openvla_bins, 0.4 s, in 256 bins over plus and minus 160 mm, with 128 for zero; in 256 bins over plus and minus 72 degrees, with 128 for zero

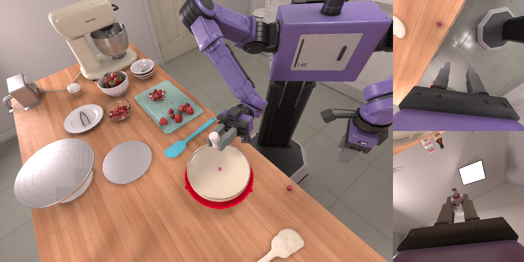R 53 32 553, -62 56 -54, 76 29 -58, 25. L 417 59 578, 10 62 78, 47 -72 51, 40. Camera 1593, -10 -62 -78

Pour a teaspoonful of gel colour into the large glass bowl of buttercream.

123 128 131 121 141 116 49 128 128 128 128 128 128 109
